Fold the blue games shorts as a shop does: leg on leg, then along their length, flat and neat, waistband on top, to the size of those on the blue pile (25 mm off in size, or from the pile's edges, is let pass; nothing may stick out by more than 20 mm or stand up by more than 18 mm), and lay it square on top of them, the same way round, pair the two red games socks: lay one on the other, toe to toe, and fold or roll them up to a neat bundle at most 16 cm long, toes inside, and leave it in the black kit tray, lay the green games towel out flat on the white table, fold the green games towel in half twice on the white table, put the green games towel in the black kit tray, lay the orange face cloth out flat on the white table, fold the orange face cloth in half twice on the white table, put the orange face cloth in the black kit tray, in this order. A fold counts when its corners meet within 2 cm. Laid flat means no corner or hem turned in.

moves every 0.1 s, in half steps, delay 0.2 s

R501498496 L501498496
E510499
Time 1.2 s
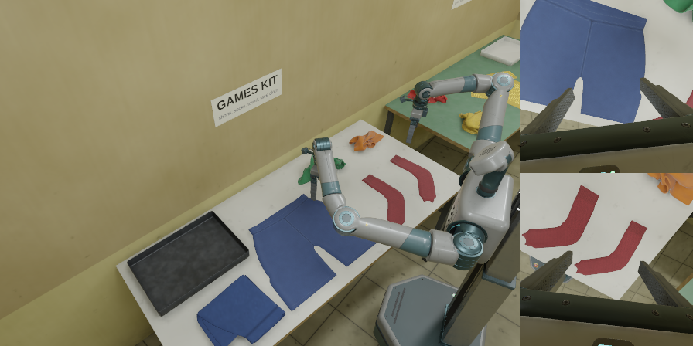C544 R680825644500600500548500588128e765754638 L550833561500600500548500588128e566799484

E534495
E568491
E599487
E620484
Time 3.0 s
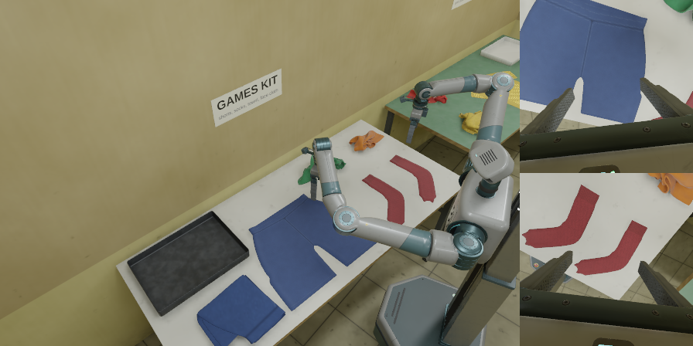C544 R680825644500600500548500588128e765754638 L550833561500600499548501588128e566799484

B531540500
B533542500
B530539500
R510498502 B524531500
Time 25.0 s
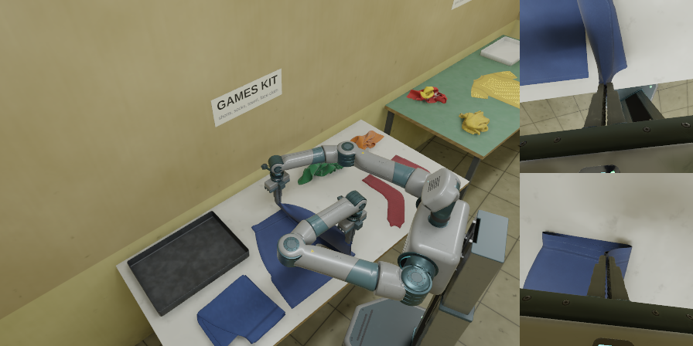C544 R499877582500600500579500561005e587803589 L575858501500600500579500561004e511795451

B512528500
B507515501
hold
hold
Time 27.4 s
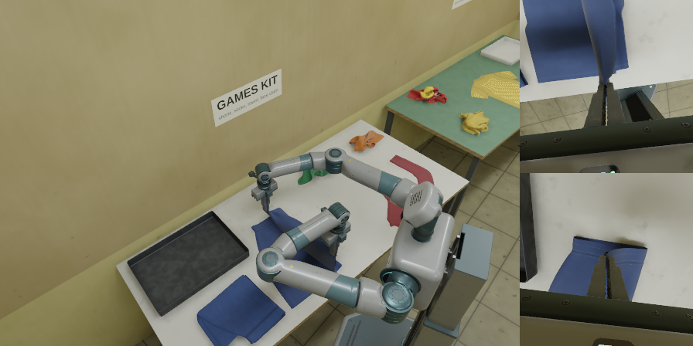C544 R485877571500600500579500561005e570803578 L557857487500600500579500561004e490795435

R532498518 B507513500
R534498522 B507514500
R535498524 B506514500
R537496523 B506515500
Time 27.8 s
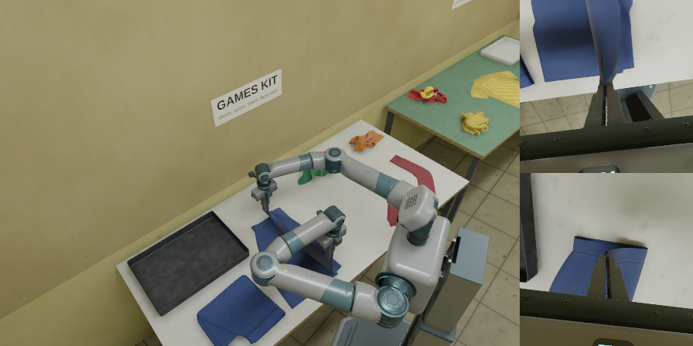C544 R485877571500600500579500561005e570803579 L552857484500600500579500561004e486795433

R537496523 B507515500
R534496522 L501498497 B507514500
R532498523e522498521 B507514500
R534498522e523496518 B507514500
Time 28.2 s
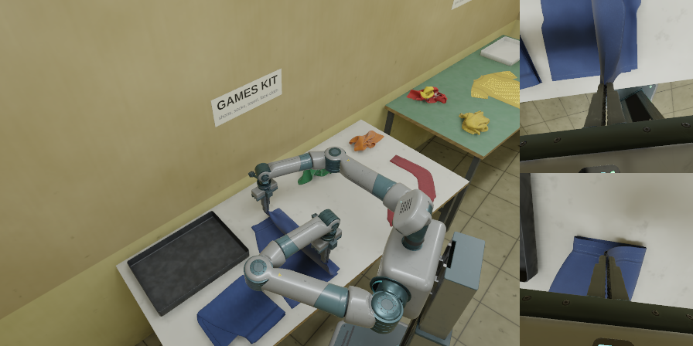C544 R485876571500600500580500561005e570803580 L546857479500600500579500561004e480795428

R533498520e523498518 B506513500
R531498519e523500516 B505512500
R530496517 B505511500
R527496516 B505510500
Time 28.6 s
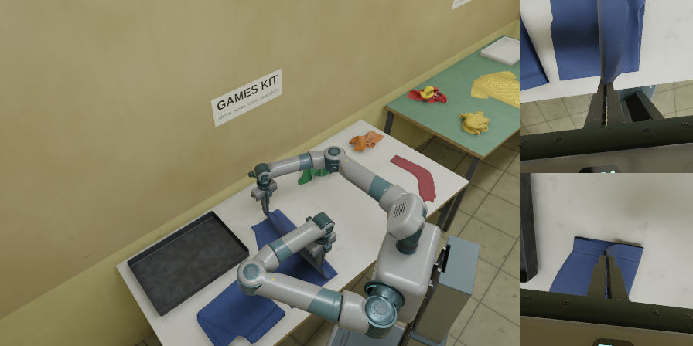C544 R485877571500600500579500561005e570803580 L540858475500600500579500561004e474795424

R524498513 B505509500
R519498513 B504508500
R516498510 B503506500
R514496507 B502505500
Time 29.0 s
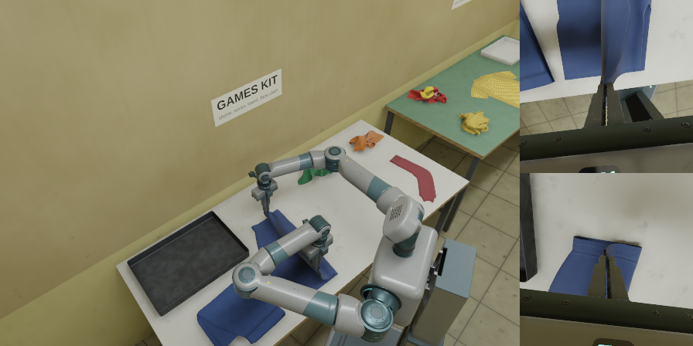C544 R485877571500600500580500561005e570803580 L537858473500600500579500561004e471795422

R511496506 B501503500
B501502500
hold
R502498499
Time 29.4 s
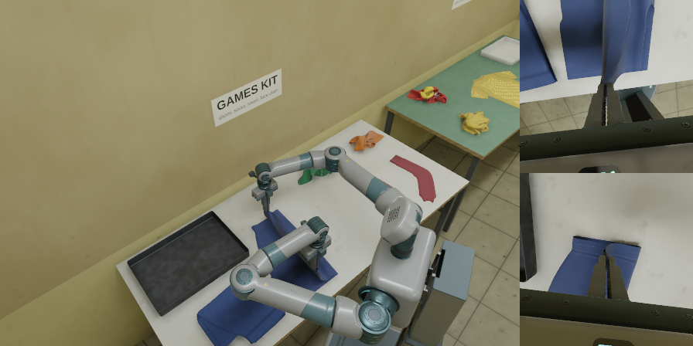C544 R485877571500600500580500561005e570803580 L535858472500600500579500561004e469795420

hold
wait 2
R502496499 L504496500
R505494502 L508494503
R511490506 L518488510
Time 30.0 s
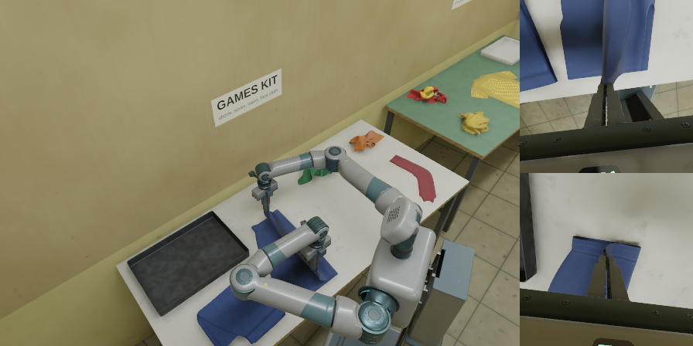C544 R485877571500600500580500561005e570803580 L535858472500600500579500561004e469795420

R518486510 L527484516
R522482514 L537478523
R525482517 L541474528
R526480519 L544472530
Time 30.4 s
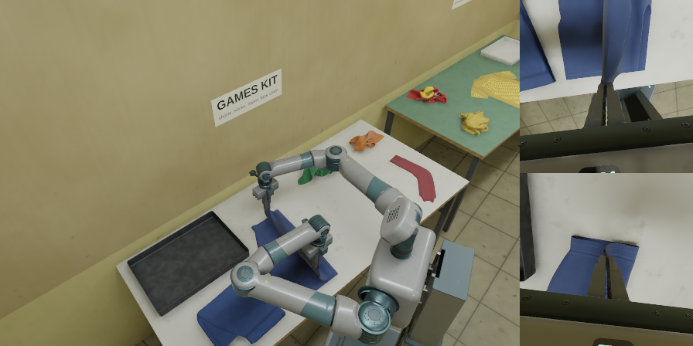C544 R487876572500600500580500561005e572802581 L537856473500600500579500561004e470794423

R528480518 L547472531
R529480520 L550472532
R531482519 L550472532
R531482521 L551472534500502500500
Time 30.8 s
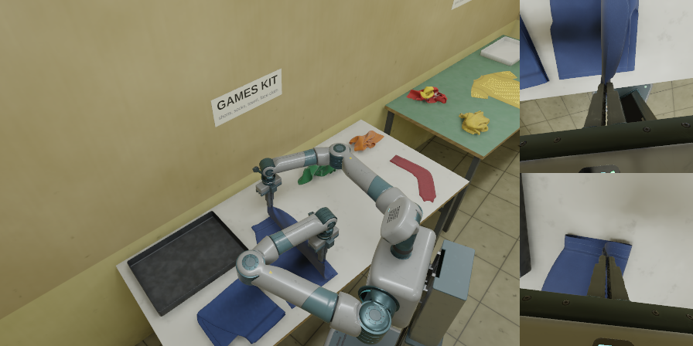C544 R492872576500600500580500561005e577801584 L545852479500600500579500561004e476788435

R531482521 L551472534
R531482521 L553472535
R531484521 L553472535
R533484520 L556472536
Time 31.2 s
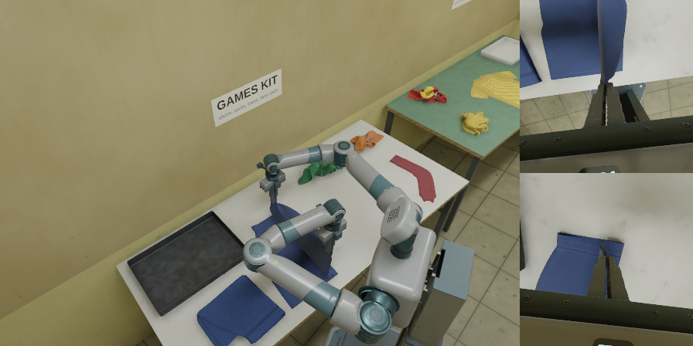C544 R497870580500600500579500561005e582800587 L554847486500600500580501560004e483784444

R533484520 L554472537
R531484521e526492510 L553474535
R528486518e521492508 L546476530
R522488514e513492505 L537480523
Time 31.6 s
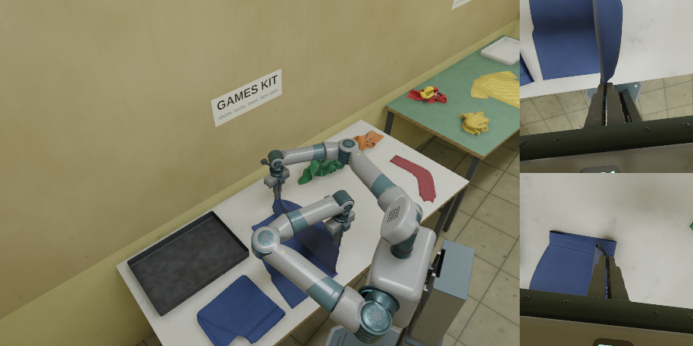C544 R501868584500600500579500561005e587799589 L562843492500600499580501560004e489781451

R515492509 L524486515
L513492505
hold
hold
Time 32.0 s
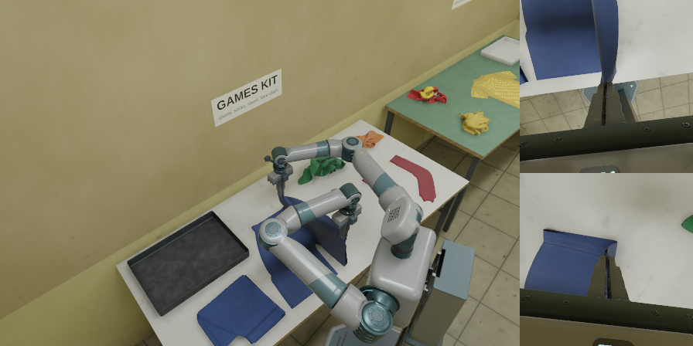C544 R505866587500600500579500561005e590798590 L568840497500600499580501560004e494778457

hold
hold
hold
hold
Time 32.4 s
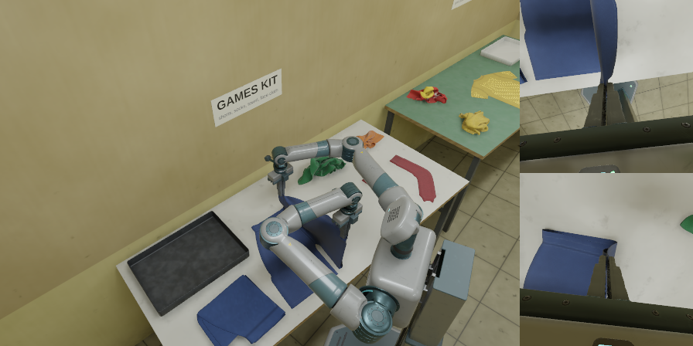C544 R506866587500600500579500561005e591797590 L569840497500600500580500560004e495778457

hold
hold
hold
hold
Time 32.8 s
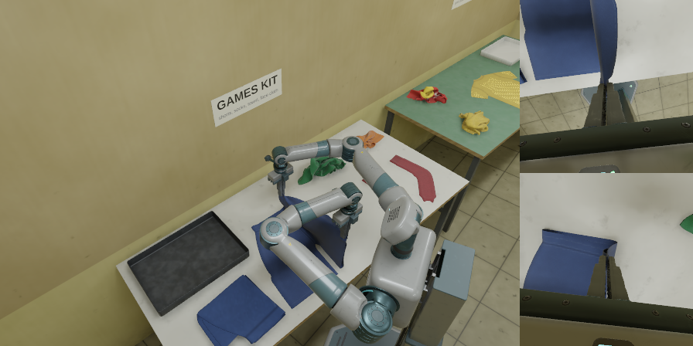C544 R506866587500600500580500561005e591797590 L569840497500600500580500560004e495778457

hold
hold
hold
hold
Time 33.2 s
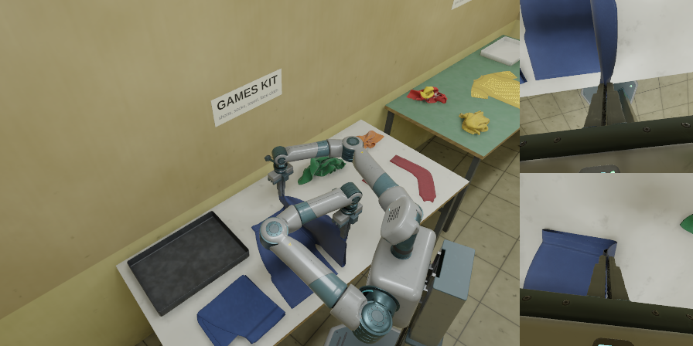C544 R506866587500600500579500561005e591797590 L569840497500600500580500560004e495778457

hold
hold
hold
hold
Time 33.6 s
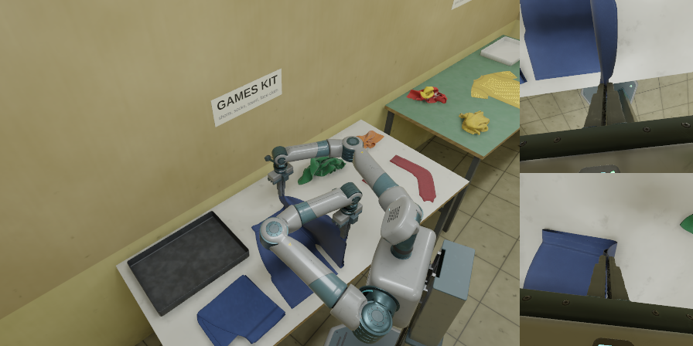C544 R506866587500600500579500561005e591797590 L569840497500600500580500560004e495778457

hold
hold
hold
hold
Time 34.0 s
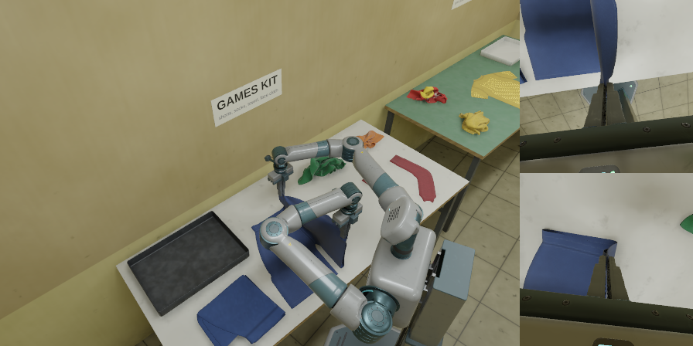C544 R506866587500600500579500561005e591797590 L569840497500600500580500560004e495778457

R498496496 L498498495
R497498493 L494498492
R494498492 L490500487
R491500489 L486504484
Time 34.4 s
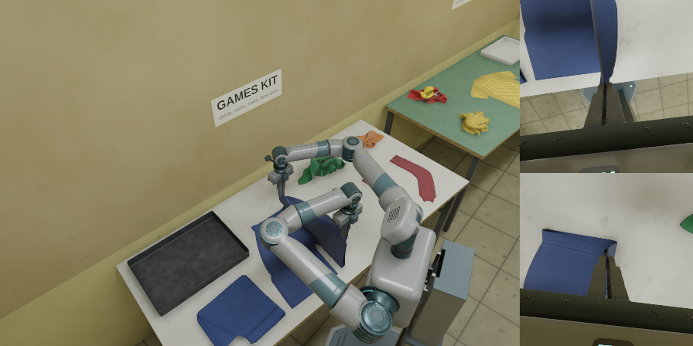C544 R506866587500600500579500561005e591797590 L569840497500600500580500560004e495778457

R489500490 L484506483
R488502488 L481508482
R488504488 L480510480
R488506488 L479514479
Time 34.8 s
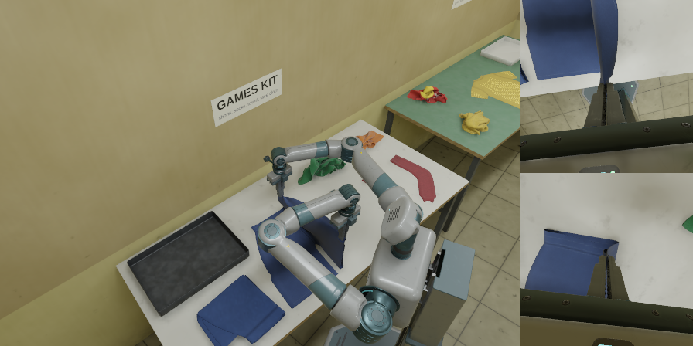C544 R504866586500600500580500561005e589798590 L567841495500600500580500560004e493779455

R488508488 L479518479
R488510488 L478524479
R487512486 L478528479
R487514486 L477530478502500499500
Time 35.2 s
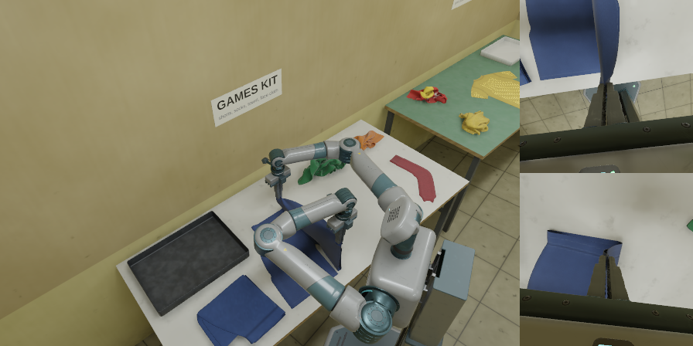C544 R502868584500600500579500561005e587798589 L563843492500600500580500560004e489781452

R487512486504500498500 L477528478
R487512486 L476528476503500497500
R487512486505500496500 L476528476504500494500
R487512486505500496500 L474530477504500494500
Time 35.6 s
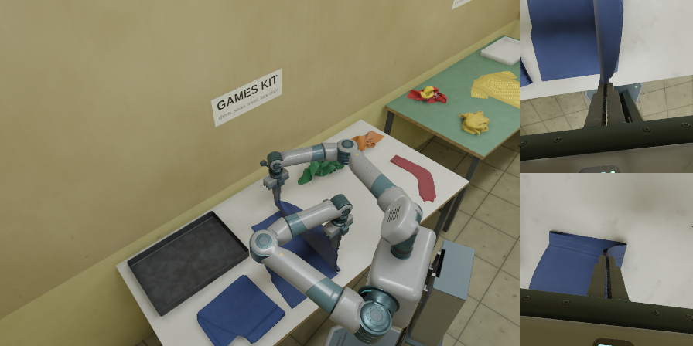C544 R500870582501600500580499561005e584800588 L559848489500600500580500560004e485785448

R485512487504500494500 L474530477504500494500
R488512488504500494500 L475530478505500496500
R488514488505500496500 L475530478505500496500
R488514488506500495500 L474532477505498496500
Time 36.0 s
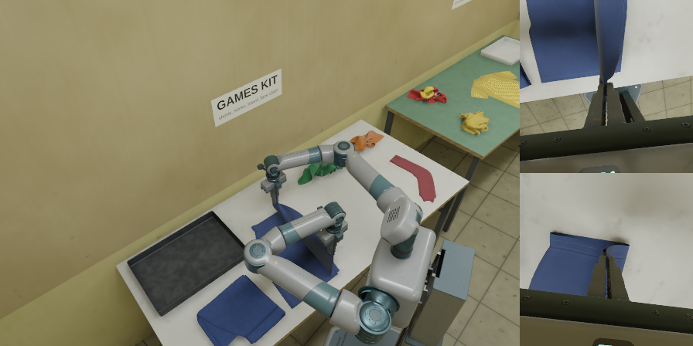C544 R497873580503600503579496561005e580800586 L554854486504600503580496560004e479790441

R488514488506502495500 L473532475504500494500
R487512486506500493500 L473532475504500494500
R487512486504500494500 L471532476504500494500
R487512486505500496500 L471534476505500496500
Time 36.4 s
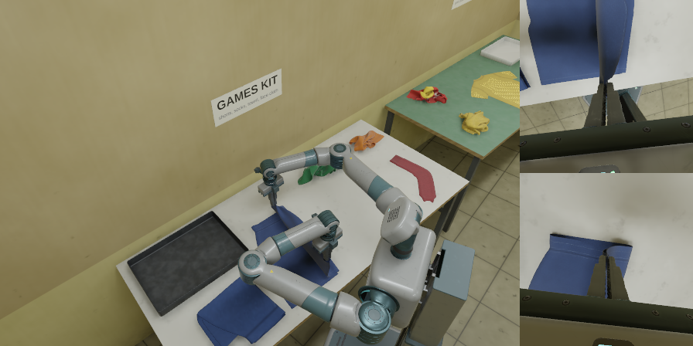C544 R495876579507600506579491560005e574802583 L549860482507600505580491560004e473798431

R487514486505500496500 L471536474505500496500
R485514487505500496500 L471536474505500496500
R484514485505500496500 L471534474504500494500
R485512487505500496500 L471532476
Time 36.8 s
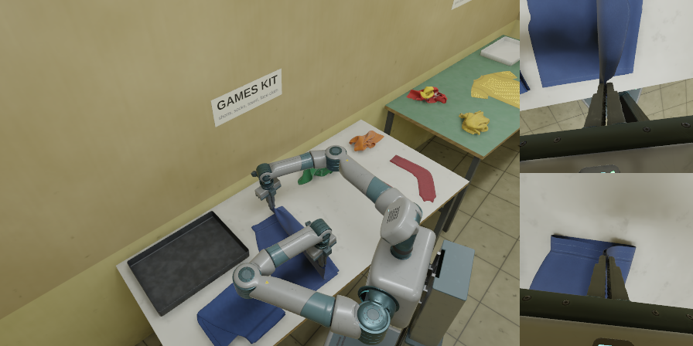C544 R492879577510599508579487560005e569803580 L544866478510599508579487560004e469805422

R490512487505500496500 L474530477503500497500
R493508490 L481522482
R497506493503500497500 L488514488503500497500
L495506494502500499500
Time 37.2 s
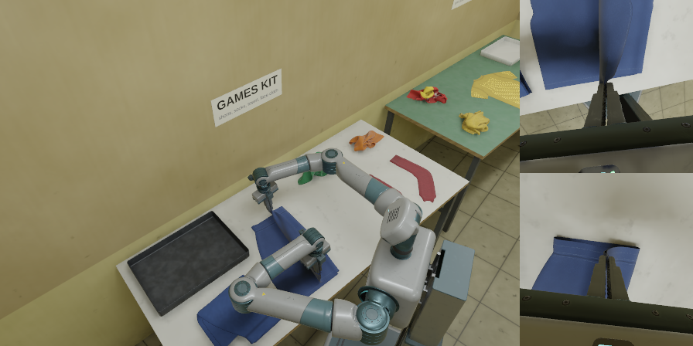C544 R490881575513599510579484560005e565804577 L539872475513599510579484559004e466810413

hold
hold
hold
L501498497
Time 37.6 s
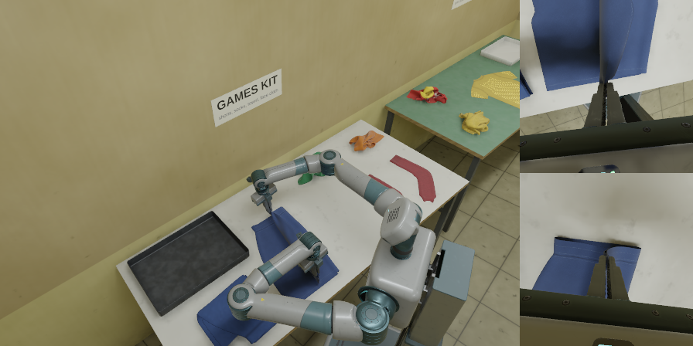C544 R489882574514598511578483560005e564804576 L538873474514599510579483559004e466811411

hold
R499498498502500499500 L498502495501500497500
R498500495503500497500 L494506492503500497500
R494506492506500493500 L489514485506500493500
R490510487508500490500 L482520480507500490500
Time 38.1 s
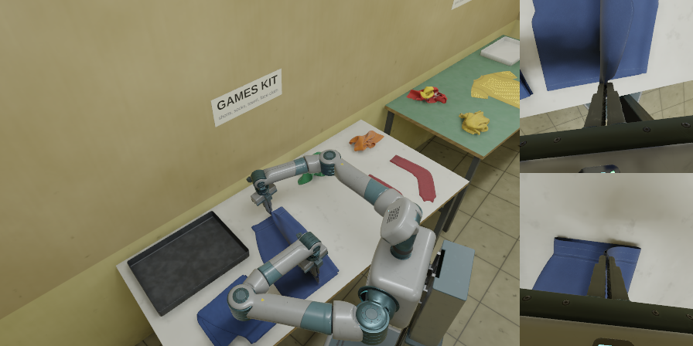C544 R489882574514598511578482559005e564804576 L537874473514598511579482559004e465812409

R484514485509500487500 L478528475509500487500
R482516484511500486500 L472532473511500486500
R482518484513500485500e441508443 L472534473513500485500
R484518485515500484500 L472534473513500485500
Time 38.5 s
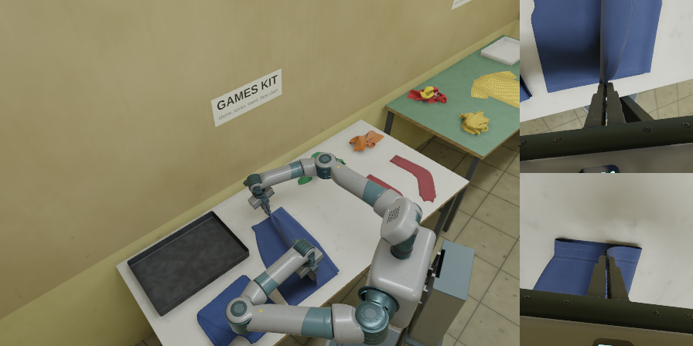C544 R487884573520597515577475559005e559805572 L534877471520597515577475558004e464816401

R484516485515500484500 L472534473513500485500
R487518486515500484500 L474534472512500483500
R485516487513500485500 L475532474512498483500
R485516487513498485500 L476530476512498483500
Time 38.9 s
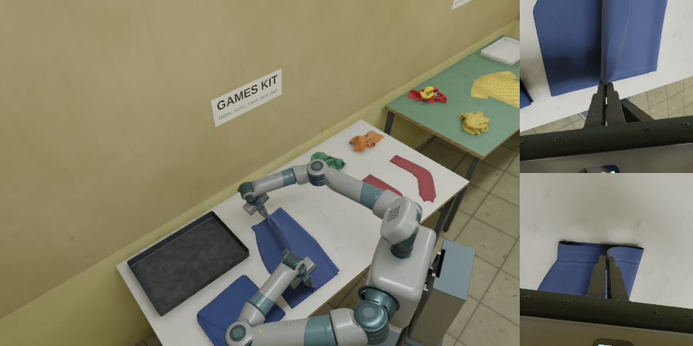C544 R484888570529593522575464556005e549807563 L529883466529593522575464556004e464824383

R487516486513498485500 L477530478511500486500
R487516486513498485500 L478530479509500487500
R488516488512500488500 L478528479509500487500
R489514490510500489500 L480528480509500487500
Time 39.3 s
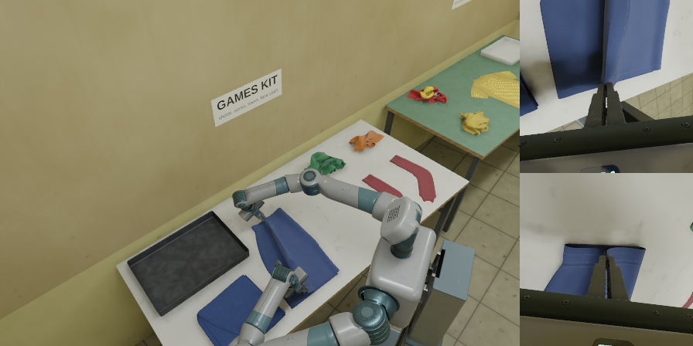C544 R481892568538588529570452553005e538812549 L524890462538588529570452553004e468830364

R491512491510500489500 L483524481508500490500
R493512490508498490500 L484522485507500490500
R497506493507498492500 L491516489506500493500
R500504496 L494510492
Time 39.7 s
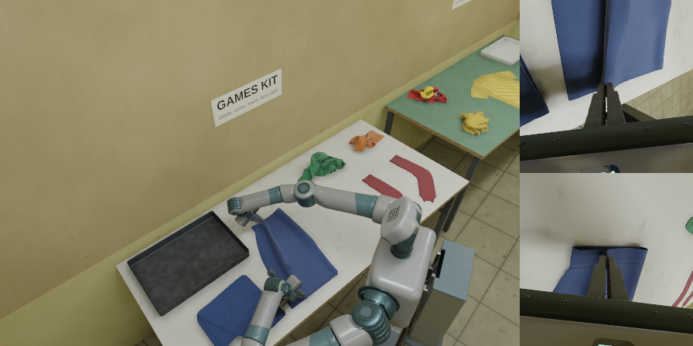C544 R478894566544584533567445550005e532817536 L521894459544583534567445550004e471833354

L500504496501500497500
hold
hold
R505496502502500499500
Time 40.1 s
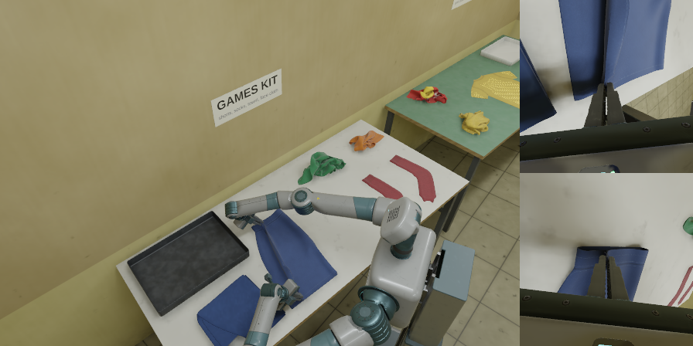C544 R477895565545582535565443550005e530819531 L520896458546582535565443549004e472834352

hold
R506496499
R506498499
R507498501498500501531 L503498501498500501532
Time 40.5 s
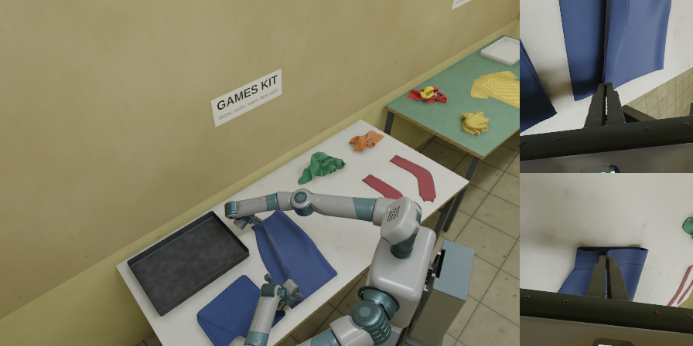C544 R477895565546582535565442549005e529819530 L520896458546582535565442549004e472834351

hold
R506498499 L503496501
hold
R505498498
